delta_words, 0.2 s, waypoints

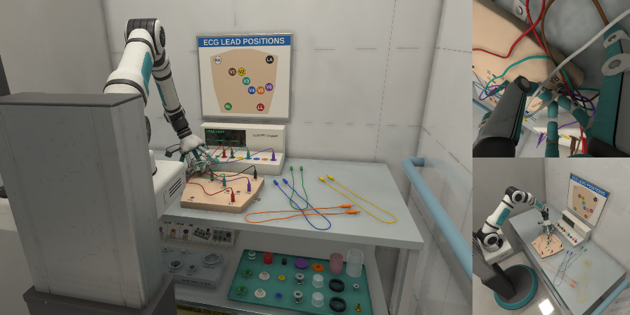R -151 515 1247, 42 88 -21, 45 0 89, 13, tips 0 -11 133, 108 -35 133, 11 15 139, -5 12 135, -108 -35 132. Base. Camera 570, -1 35 94, 100 3 0

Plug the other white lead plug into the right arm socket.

R left 1 down 3 close 13t500507494i500500500m500500500r503490492l500500500 B500500500
